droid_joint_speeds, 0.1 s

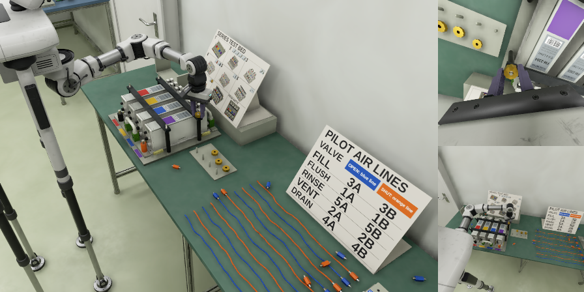R joints -15 95 84 95 84 95 66, 688 -286 153, 0 0 -100, -55 83 0, 28. Torso joints 672. Base. Camera 53 -1466 1082, 41 65 -64, 85 -53 1

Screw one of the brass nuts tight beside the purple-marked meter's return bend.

[0.02, -0.03, -0.03, 0.00, 0.03, 0.03, 2.17, 1.00, -0.002, 0.000, 0.000, 0.00]
